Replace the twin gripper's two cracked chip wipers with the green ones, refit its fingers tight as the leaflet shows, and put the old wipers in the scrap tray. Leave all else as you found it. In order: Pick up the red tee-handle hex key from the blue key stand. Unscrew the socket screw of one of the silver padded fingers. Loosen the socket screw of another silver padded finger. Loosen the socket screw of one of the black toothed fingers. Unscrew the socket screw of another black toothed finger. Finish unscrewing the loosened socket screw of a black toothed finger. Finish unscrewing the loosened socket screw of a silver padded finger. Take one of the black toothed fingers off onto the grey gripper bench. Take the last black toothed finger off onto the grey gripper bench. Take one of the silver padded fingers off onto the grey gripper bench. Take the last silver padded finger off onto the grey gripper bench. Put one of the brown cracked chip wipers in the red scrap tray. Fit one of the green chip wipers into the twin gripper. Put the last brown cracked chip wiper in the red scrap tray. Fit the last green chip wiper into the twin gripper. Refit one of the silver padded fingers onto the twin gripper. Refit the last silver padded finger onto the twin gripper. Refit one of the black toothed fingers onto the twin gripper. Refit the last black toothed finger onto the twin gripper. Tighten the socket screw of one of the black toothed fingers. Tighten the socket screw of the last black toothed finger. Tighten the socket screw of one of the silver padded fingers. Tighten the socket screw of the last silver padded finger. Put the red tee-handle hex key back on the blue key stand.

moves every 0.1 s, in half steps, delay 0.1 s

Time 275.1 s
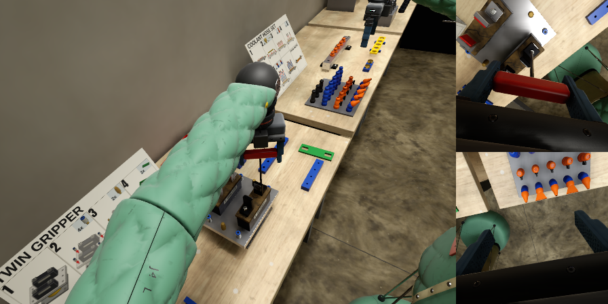C545 R616615493501600499555500584110e724611454 L505628363500600499600500501083e463572243

L501458498502540501500
L502468496500570500500
L502486496500598500500e482540520
L502498496500612500500e479546521
L502498496500606500500
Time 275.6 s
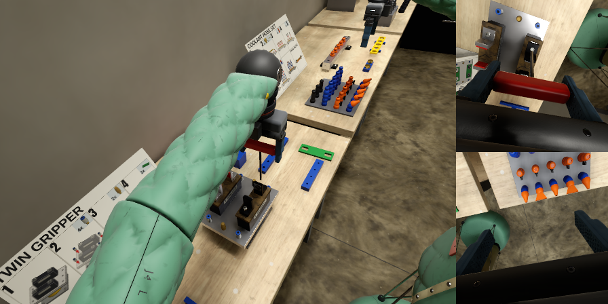C545 R616615493501600499555500584110e724611454 L505622364499600500583501445083e461575245

L502498496500566500500
L502498496500524500500
hold
hold
L500510496500508500500
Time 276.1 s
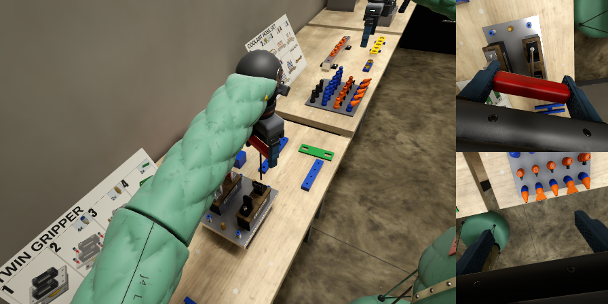C545 R616615493501600499555500584110e724612454 L505622364499600501555501416083e459581246

L500522496500516500500
L500524496500518500500
L502514496500516500500
L502508496500512500500
L503506499
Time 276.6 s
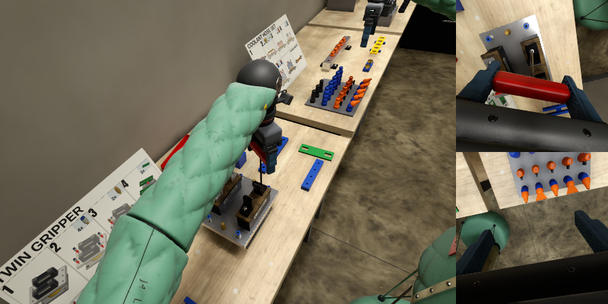C545 R616615493501600499555500584110e724611454 L505627363499600501543501410083e457585246

L501504498
L500504496e501500507
hold
hold
hold
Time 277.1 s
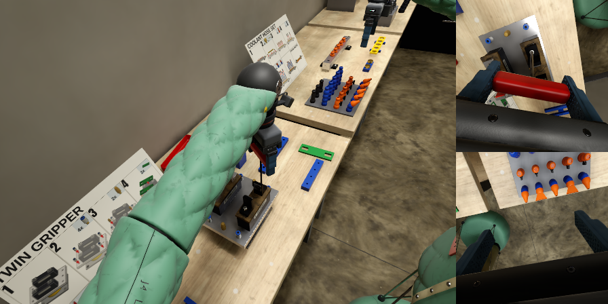C545 R616615493501600499555500584110e724612454 L505628363499600501542501409083e457585246

hold
L501500498500454500500
L501500498500408500500e512470503
L502500496500390500500
L500500496500388500500e518460500
L500500496500388500500
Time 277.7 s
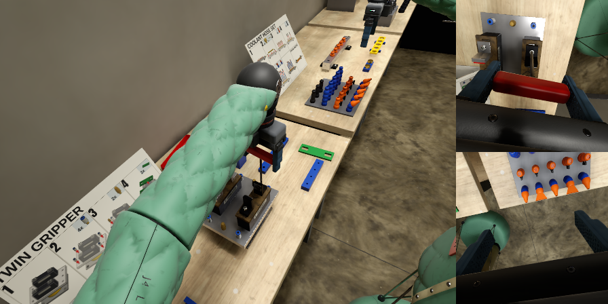C545 R616615493501600499555500584110e724612454 L505628363499600500582501442083e459580245

L500500496500388500500e522458501
L499500497500388500500
L499500497500386500500e525454503
L499500497500386500500
L500500496500386500500e529450505
